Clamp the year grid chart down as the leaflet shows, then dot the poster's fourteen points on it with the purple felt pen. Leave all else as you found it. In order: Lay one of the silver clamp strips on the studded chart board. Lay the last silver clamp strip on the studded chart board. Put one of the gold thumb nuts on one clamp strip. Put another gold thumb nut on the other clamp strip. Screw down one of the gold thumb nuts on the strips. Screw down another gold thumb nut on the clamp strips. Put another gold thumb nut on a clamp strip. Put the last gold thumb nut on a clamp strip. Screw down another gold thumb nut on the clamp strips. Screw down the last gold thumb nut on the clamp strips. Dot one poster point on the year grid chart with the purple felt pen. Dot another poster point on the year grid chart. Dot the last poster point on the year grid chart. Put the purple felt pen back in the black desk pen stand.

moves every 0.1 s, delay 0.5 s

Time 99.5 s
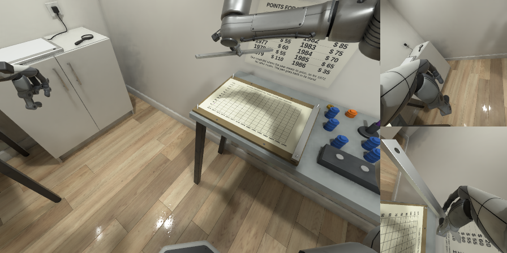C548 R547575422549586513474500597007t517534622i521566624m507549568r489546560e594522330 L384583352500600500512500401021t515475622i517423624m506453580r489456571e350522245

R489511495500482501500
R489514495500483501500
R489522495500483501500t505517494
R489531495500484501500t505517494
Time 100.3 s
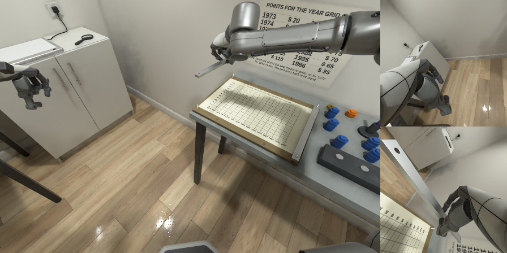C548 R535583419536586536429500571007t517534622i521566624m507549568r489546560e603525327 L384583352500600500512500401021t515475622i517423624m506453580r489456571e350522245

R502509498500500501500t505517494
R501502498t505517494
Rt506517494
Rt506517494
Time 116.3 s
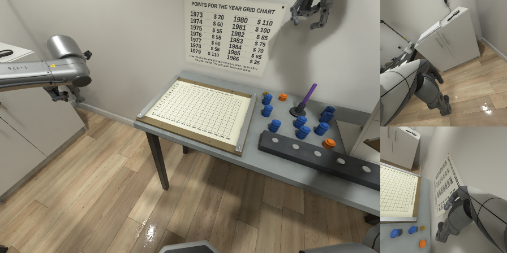C548 R593544402500600499440501580022t515524622i517577624m507547580r489543571e624511301 L383604377500600500599500486021t515475622i517423624m506453580r489456571e365537289

B509459418
B509460421
B509461425
B508464430
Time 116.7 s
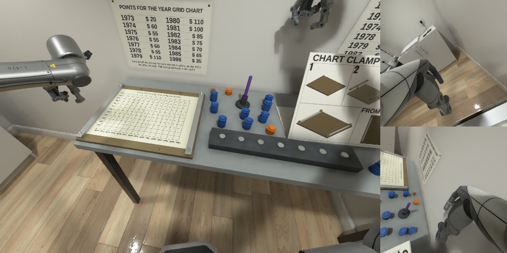C548 R592544401500600499440500580022t515524622i517577624m507547580r489543571e623511301 L383604377500600500599500486021t515475622i517423624m506453580r489456571e364537288

B508468435
B507471442
B506475450
B505479458
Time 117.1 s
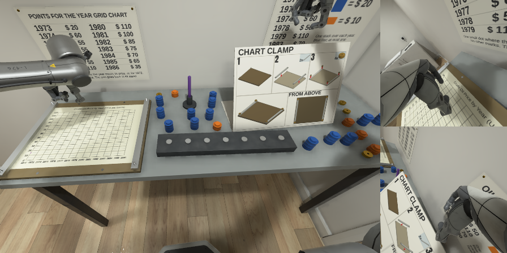C548 R592544401500600499440500580022t515524622i517577624m507547580r489543571e623511301 L383604377500600500599500486021t515475622i517423624m506453580r489456571e365537288

B505483466
B504488476
B502493486
hold
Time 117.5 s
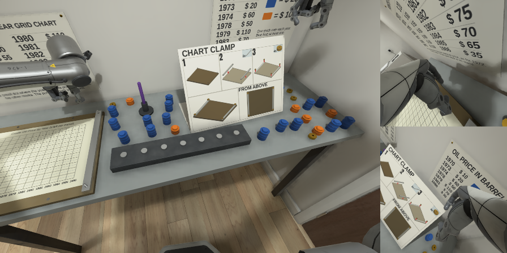C548 R592544401500600499440500580022t515524622i517577624m507547580r489543571e624511300 L383604377500600500599500486021t515475622i517423624m506453580r489456571e365537290

hold
hold
hold
hold
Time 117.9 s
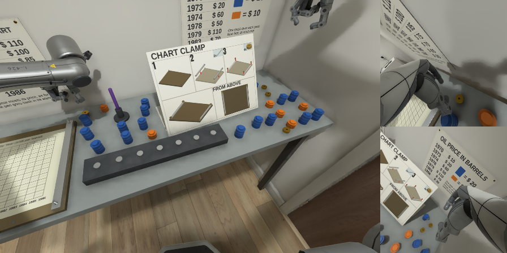C548 R592544402500600499440500580022t515524622i517577624m507547580r489543571e626511299 L383603377499600500599501486021t515475622i517423624m506453580r489456571e367537292

hold
hold
R499503504
R498508513
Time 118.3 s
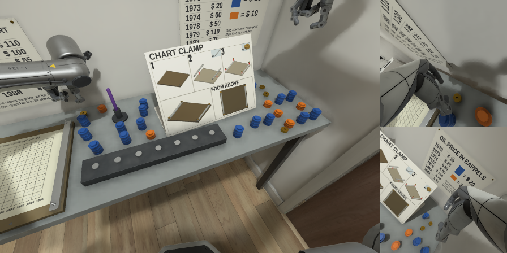C548 R592544402500600500440500580022t515524622i517577624m507547580r489543571e628511299 L383604377500600500599500486021t515475622i517423624m506453580r489456571e369537294

R498516525
R498522534
R497527539
R497530539501501500500
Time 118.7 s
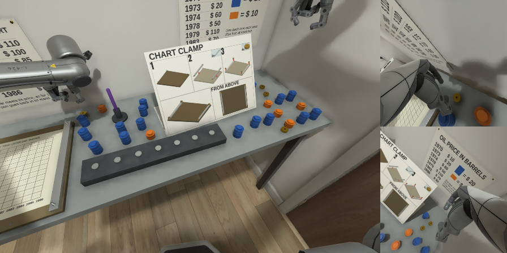C548 R592544402500600500440500580022t515524622i517577624m507547580r489543571e627511299 L383604377500600500599500486021t515475622i517423624m506453580r489456571e369537294

R497535534e469520533
R498540527e473521527
R499545516
R500549507
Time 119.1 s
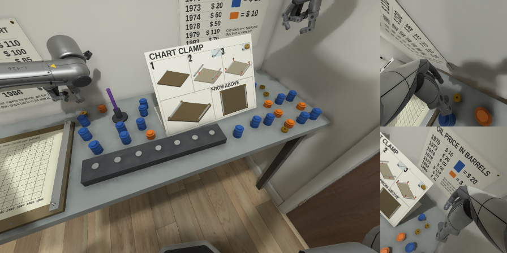C548 R592552414500600499440501580022t515524622i517577624m507547580r489543571e621514308 L383604377500600500599500486021t515475622i517423624m506453580r489456571e369537293

R500551501
R500551499
R500549499e499522504
R499545498
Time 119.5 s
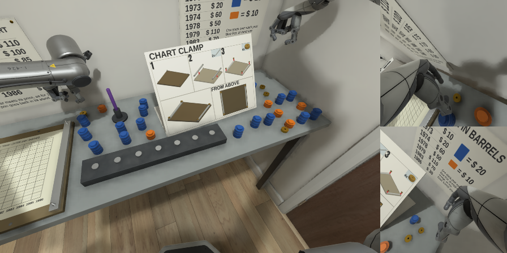C548 R591568428499600499440500580022t515524622i517577624m507547580r489543571e610522321 L383604377500600500599500486021t515475622i517423624m506453580r489456571e369537293

R499533498
R500522498
R500509499
R500502498
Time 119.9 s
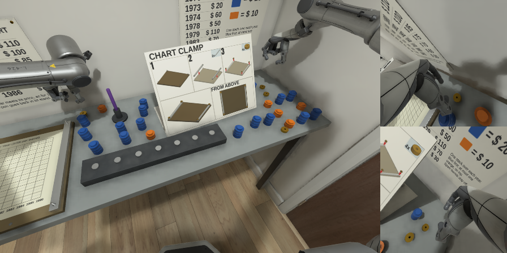C548 R591590429500600499440500580022t515524622i517577624m507547580r489543571e611533323 L383604377500600500599500486021t515475622i517423624m506453580r489456571e369537293

hold
hold
hold
hold
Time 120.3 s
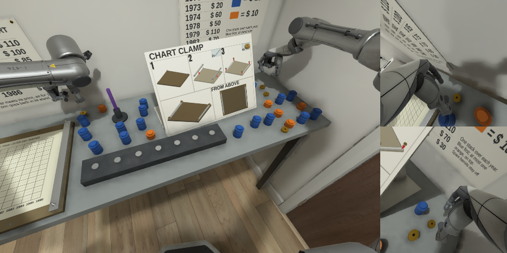C548 R591604429500600499440500580022t515524622i517577624m507547580r489543571e611539323 L383604377500600500599500486021t515475622i517423624m506453580r489456571e369537293

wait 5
R500504498 L501505499
R501511498 L503511499
R501522498501501499500 L504522500
R500530498 L504530500500501500500
R500531498 L503531499
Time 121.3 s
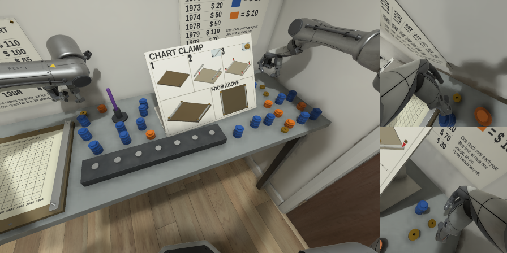C548 R591604429500600500440500580022t515524622i517577624m507547580r489543571e611539323 L383604377500600500599500486021t515475622i517423624m506453580r489456571e369537293

R500526499e492517507 L501526499
R500518499e492512506 L500519499
R500513498e493508505 L500513498
Re495507503 L500506498
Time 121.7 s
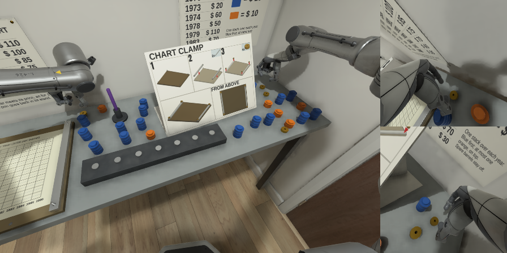C548 R591611429500600500441500581022t515524622i517577624m507547580r489543571e612542324 L384611377500600500599500486021t515475622i517423624m506453580r489456571e369540294

R500500498
hold
hold
hold
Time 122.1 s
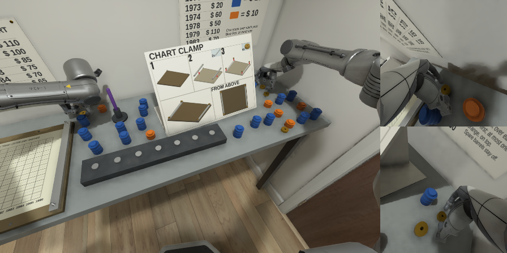C548 R591621429500600500441500581022t515524622i517577624m507547580r489543571e610548324 L385621377500600500599500485021t515475622i517423624m506453580r489456571e370546296

hold
L500499500
Ri500499500
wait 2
Rt501504500i501497500 Lt500497500i500504500
Rt501505500i501495500 Lt501496500i501505500
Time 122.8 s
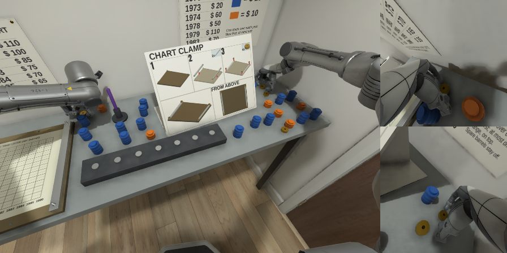C548 R592622429500600501441500581022t515524622i517577624m507547580r489543571e610549325 L385622377500600500599500485021t515475622i517423624m506453580r489456571e370547296

Lt501496500i501505500
Rt501504500i500495500 Lt501496500i501505500
Rt501504500i500495500 Lt501496500i501505500
Rt500504500i500495500 Lt500496500i500505500
Rt500504500i500498500 Lt500499500i500501499
